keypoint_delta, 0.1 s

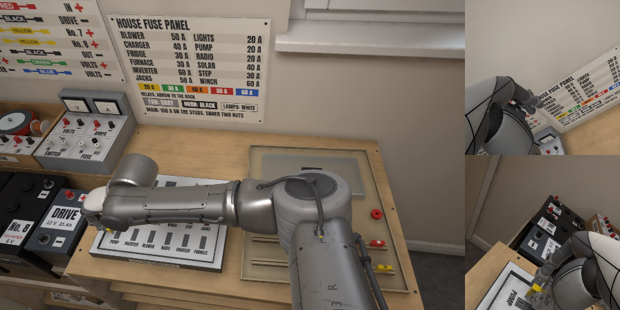R -325 633 317, -6 100 -1, -99 -6 13, 2, tips 17 42 134, 25 61 135, 7 60 135, -11 46 60. L -247 92 437, 0 100 0, -2 0 -100, 104, tips 9 10 133, 25 -112 135, 7 -113 135, -11 -113 131. Base. Camera 711, -2 76 65, 100 3 0

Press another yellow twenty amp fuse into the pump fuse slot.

R501505500495500501504500500t500514494i499494498m499493496r500499500 L500500500 B500500500
